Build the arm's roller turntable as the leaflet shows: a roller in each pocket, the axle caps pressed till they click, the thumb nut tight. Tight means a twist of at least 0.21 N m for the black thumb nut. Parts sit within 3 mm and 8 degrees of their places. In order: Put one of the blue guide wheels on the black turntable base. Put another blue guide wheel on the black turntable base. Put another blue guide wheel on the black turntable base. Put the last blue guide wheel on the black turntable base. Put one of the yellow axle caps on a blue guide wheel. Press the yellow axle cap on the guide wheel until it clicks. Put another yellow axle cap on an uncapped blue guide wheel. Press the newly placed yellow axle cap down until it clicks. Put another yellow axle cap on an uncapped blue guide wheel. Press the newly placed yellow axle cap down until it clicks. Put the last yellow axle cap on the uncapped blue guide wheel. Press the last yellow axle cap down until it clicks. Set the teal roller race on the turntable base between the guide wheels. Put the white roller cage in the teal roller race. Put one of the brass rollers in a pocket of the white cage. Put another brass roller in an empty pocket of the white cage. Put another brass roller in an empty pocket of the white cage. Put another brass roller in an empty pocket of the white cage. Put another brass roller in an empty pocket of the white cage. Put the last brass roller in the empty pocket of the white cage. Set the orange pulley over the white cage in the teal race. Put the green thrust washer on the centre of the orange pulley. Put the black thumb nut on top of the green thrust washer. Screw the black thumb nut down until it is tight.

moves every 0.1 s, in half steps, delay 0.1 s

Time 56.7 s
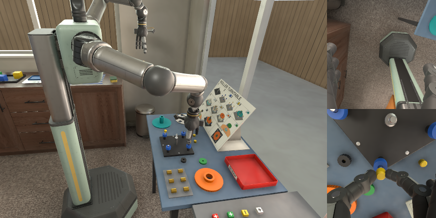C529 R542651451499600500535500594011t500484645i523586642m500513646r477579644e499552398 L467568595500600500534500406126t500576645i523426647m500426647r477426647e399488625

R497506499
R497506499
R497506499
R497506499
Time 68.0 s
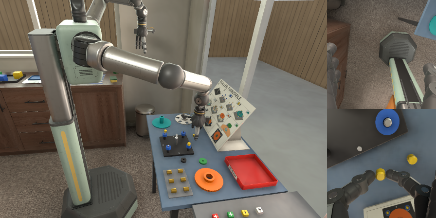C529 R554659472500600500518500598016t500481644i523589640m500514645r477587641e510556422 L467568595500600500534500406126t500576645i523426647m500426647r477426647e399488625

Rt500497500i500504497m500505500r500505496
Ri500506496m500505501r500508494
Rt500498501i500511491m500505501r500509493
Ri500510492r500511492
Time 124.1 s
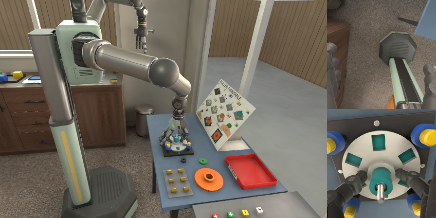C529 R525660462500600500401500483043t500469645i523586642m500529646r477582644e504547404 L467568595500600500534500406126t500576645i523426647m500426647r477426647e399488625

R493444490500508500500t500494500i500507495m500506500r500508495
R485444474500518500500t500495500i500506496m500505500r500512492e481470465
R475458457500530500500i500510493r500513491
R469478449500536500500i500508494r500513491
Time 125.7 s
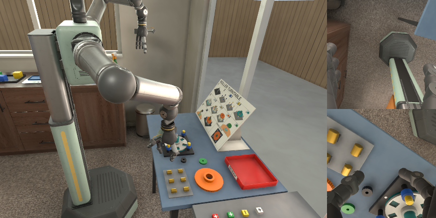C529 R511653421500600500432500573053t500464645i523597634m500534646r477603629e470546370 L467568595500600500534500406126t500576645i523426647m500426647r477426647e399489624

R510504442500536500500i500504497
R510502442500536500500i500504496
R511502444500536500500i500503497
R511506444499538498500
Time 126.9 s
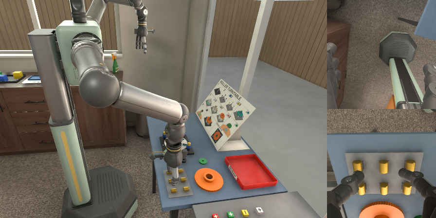C529 R517658398500600500476500597053t500464645i523602629m500534646r477603629e462546366 L467568595500600500534500406126t500576645i523426647m500426647r477426647e399488624

Rt500502500m500498500
R497502504500502500500t500505500m500495500
R498504505500504500500t500509500m500492500
R498506505500506500500t500511500m500489500
R498508505500506500500t500502500m500496500r500499501
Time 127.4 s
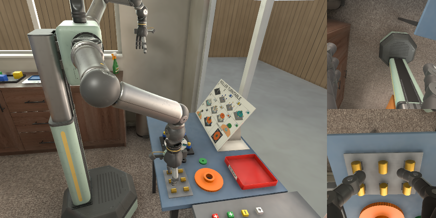C529 R517659398500600500479500598042t500469645i523602629m500529647r477603629e463546367 L467568595500600500534500406126t500576645i523426647m500426647r477426647e399488624

R500510504500504500500t500507499i500497503m500490498r500496503
R500510504t500502500i500501500m500499500r500500501
R497512504499502498500t500501500
R499512503t500505499i500499500m500494499r500500501
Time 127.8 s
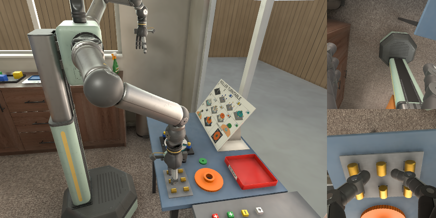C529 R517661399500600500481500598030t500474645i523602630m500522646r477601630e465547368 L467568595500600500534500406126t500576645i523426647m500426647r477426647e399488624

R498512501t500501500i500501499m500500501r500501499
R498512501t500501500i500501499m500498500
R498512501t500506499i500501499m500493498r500498502
R498512501t500501500i500503497m500501500r500501499
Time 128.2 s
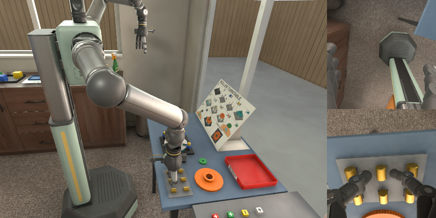C529 R517665399500600500482500598027t500476644i523600632m500520646r477602630e467547368 L467568595500600500534500406126t500576645i523426647m500426647r477426647e399488624

hold
R496500502t500498501
Rm500504501r500503497
Rm500504501
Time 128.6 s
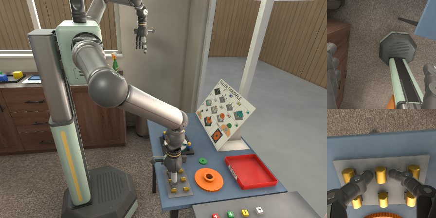C529 R517666399500600500482500598024t500478644i523599632m500519646r477599632e467547369 L467568595500600500534500406126t500576645i523426647m500426647r477426647e399488624

Rt500500501m500501501r500504497
R497500499t500504501m500497501
R497498499t500507501i500503497m500493501
Rt500505500m500496500
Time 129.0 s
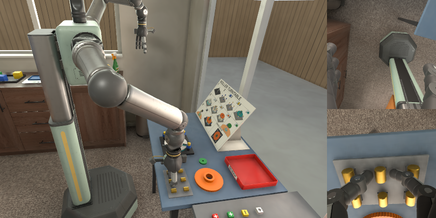C529 R517665399500600500482500598020t500480645i523599632m500518647r477602630e467547369 L467568595500600500534500406126t500576645i523426647m500426647r477426647e399489624

Rt500506500m500495500
Rt500502499m500498499
Rt500505498i500502498m500493498r500498502
Rt500507497i500499501m500489496r500494505
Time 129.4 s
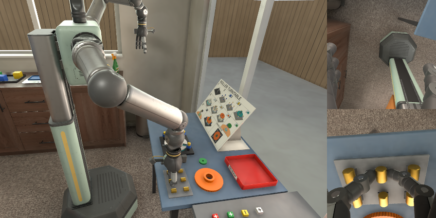C529 R517665399500600500482500598015t500483645i523599633m500515647r477602629e467547368 L467568595500600500534500406126t500576645i523426647m500426647r477426647e399489624

R496498502i500496503
R498494501i500494504m500489496r500494505
R498484501t500507498i500494504m500490496r500494505
R495458504i500493504r500494505
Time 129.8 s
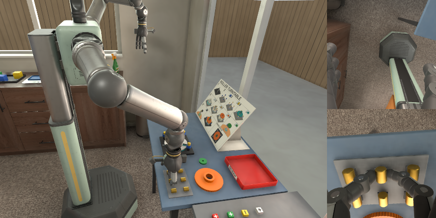C529 R517664399500600500482500598013t500483645i523592637m500514646r477596635e466547368 L467568595500600500534500406126t500576645i523426647m500426647r477426647e399488624

R493436512500504500500i500493504r500493505
R486426540500510500500i500493504
R475430568500516500500i500493504
R467452589500520500500i500493504r500498501
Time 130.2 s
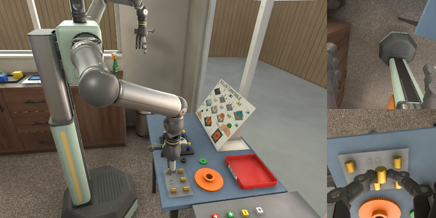C529 R514650407501600500489500599013t500483645i523585642m500514646r477589640e462546366 L467568595500600500534500406126t500576645i523426647m500426647r477426647e399488624

R464478600500522500500i500494503r500497501
R468490609500524500500e560496529
R475492610501524502500i500497501r500496502e578492542
R489492610501524502500r500494503
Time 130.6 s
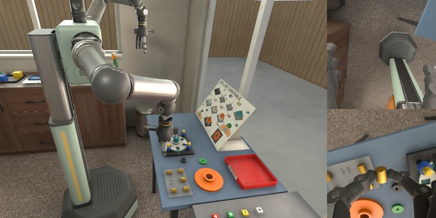C529 R507647430500600500506500600013t500483645i523579645m500514646r477586641e474545372 L467568595500600500534500406126t500576645i523426647m500426647r477426647e400488625

R502494610500526500500
R515496610502526499500r500495502
R525500608502524499500r500496502
R529520597500522500500e578510593
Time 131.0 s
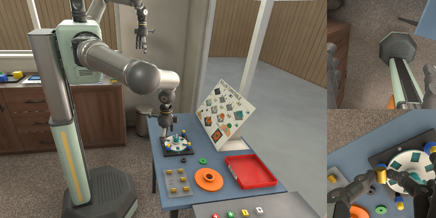C529 R510646454500600500525500597013t500483645i523577645m500514646r477579644e493545389 L467568595500600500534500406126t500576645i523426647m500426647r477426647e400488625

R526542583500520500500e563516585
R516554552502512499500
R506554522502506499500
R499532503
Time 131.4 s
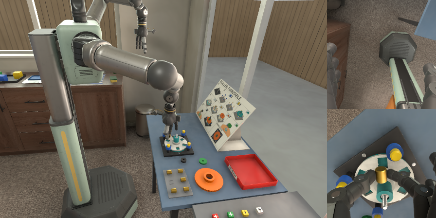C529 R515657466500600499535501594013t500483645i523578645m500514646r477578645e503550403 L467568595500600500534500406126t500576645i523426647m500426647r477426647e399488625

hold
R499498498
hold
hold
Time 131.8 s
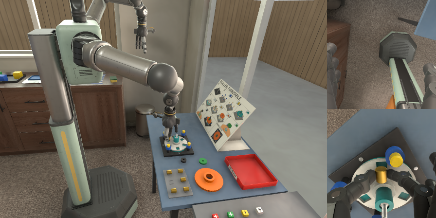C529 R515658466500600500535500594013t500483645i523578645m500514646r477578645e502551403 L467568595500600500534500406126t500576645i523426647m500426647r477426647e399488625

R498502501
R496506500
R496506500500498500500
R496506502
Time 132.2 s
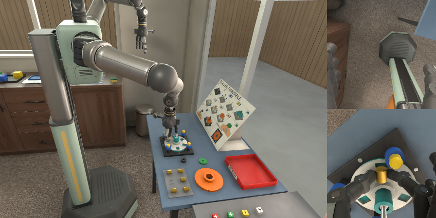C529 R514660466500600500534500594013t500483645i523578645m500514646r477578645e503552403 L467568595500600500534500406126t500576645i523426647m500426647r477426647e399488625

R496506502
R496504500
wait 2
Rt500503499m500495498
Rt500499500m500499500
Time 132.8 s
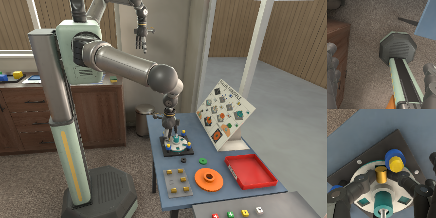C529 R514661466500600500534500594013t500484645i523578645m500514646r477578645e503552403 L467568595500600500534500406126t500576645i523426647m500426647r477426647e399488625

R496500500m500501500
Rt500499500
Rt500499500m500501500
Rt500498500m500501500
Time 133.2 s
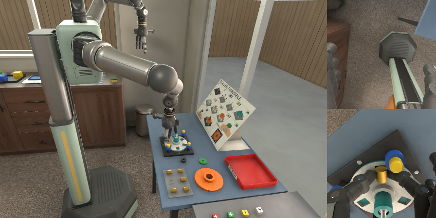C529 R514661466500600500534500594016t500483645i523578645m500516647r477578645e503552403 L467568595500600500534500406126t500576645i523426647m500426647r477426647e399488625

Rt500494500i500502499m500505500r500502499
R497492499t500493500i500512494m500507500r500513493
R499468498t500492500i500514492m500507500r500517490
R503440492500498500500t500497500i500514492m500503500r500517489
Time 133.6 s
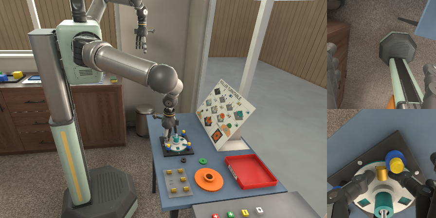C529 R514659466500600500534500594025t500478645i523584642m500521646r477584642e502551403 L467568595500600500534500406126t500576645i523426647m500426647r477426647e399488625

R508430465500490500500i500513491r500513491
R514432438500482500500t500501500i500510493m500499500r500509493
R519458415500478500500i500508493e454474436
R521486401500474500500t500501500i500505496r500502498e451482439
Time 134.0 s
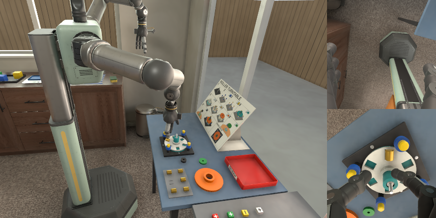C529 R516645457500600500525500597029t500476645i523599633m500522646r477601631e495544391 L467568595500600500534500406126t500576645i523426647m500426647r477426647e399488625

R524502397500472500500r500503497
R525508399498472501500
R526510397498470501500
R524512397500470500500
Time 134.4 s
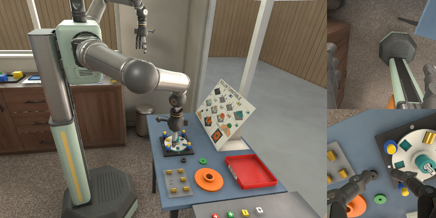C529 R522646435500600500504500600028t500476645i523603629m500522646r477599632e483544379 L467568595500600500534500406126t500576645i523426647m500426647r477426647e399488625

R522522403499474498500
R517534412497476499500
R512542441498482501500
R507544472
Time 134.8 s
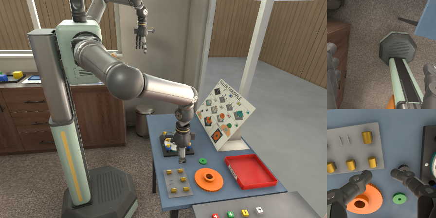C529 R527652414499600500485500599028t500476645i523602629m500522646r477599632e477545375 L467568595500600500534500406126t500576645i523426647m500426647r477426647e399488625

R502528490499498498500
R497508499
hold
hold
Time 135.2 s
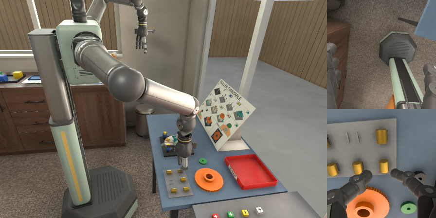C529 R528658412500600500482500598028t500476645i523602629m500522646r477599632e477546375 L467568595500600500534500406126t500576645i523426647m500426647r477426647e399488625

hold
hold
R499498503
hold
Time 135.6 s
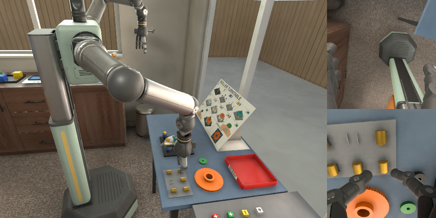C529 R528658412500600500483500598028t500476645i523602629m500522646r477599632e478546375 L467568595500600500534500406126t500576645i523426647m500426647r477426647e399488625

hold
hold
R498514505
R499532507
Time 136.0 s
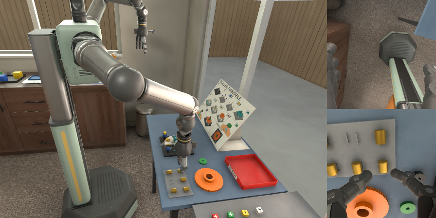C529 R528659413500600500483500598028t500476645i523602629m500522646r477599632e478547375 L467568595500600500534500406126t500576645i523426647m500426647r477426647e399488625

R500538504
R498532501e518504514
R498518501
R498504501
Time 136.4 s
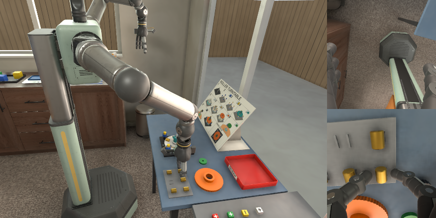C529 R528666413500600500483500598027t500477645i523602629m500521646r477599632e481548378 L467568595500600500534500406126t500576645i523426647m500426647r477426647e400488625

hold
hold
R498500501t500501501m500500501r500503497
R498498501t500505500m500496500
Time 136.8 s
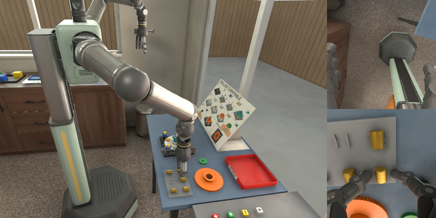C529 R528665414500600500483500598027t500477645i523602629m500521646r477599632e481548378 L467568595500600500534500406126t500576645i523426647m500426647r477426647e400488625

Rt500508500m500493500
R497498499t500506500m500493500
Rt500504499m500495499r500503497
Rt500507498i500496503m500491497r500499500
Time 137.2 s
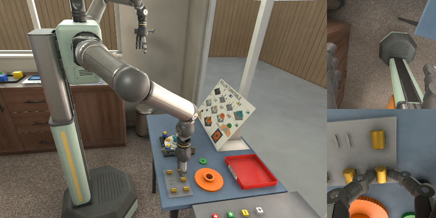C529 R528665413500600500483500598016t500482645i523602629m500515646r477599633e481548378 L467568595500600500534500406126t500576645i523426647m500426647r477426647e400488625

Ri500492506m500491496r500496503
R498496501t500507498i500494505m500491497r500495504
R498492501i500494505m500491497r500496503
R499484503i500493505r500498502
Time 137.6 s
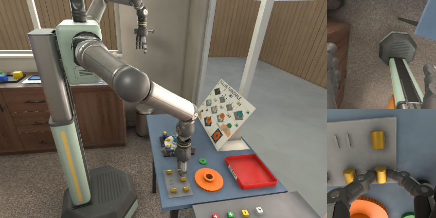C529 R528665413500600500483500598014t500483645i523596635m500515646r477591638e481548378 L467568595500600500534500406126t500576645i523426647m500426647r477426647e399488625

R497464504r500498501
R498442510500498500500i500493504
R501428530500492500500i500493504r500498501
R505426556500486500500i500493504r500496502
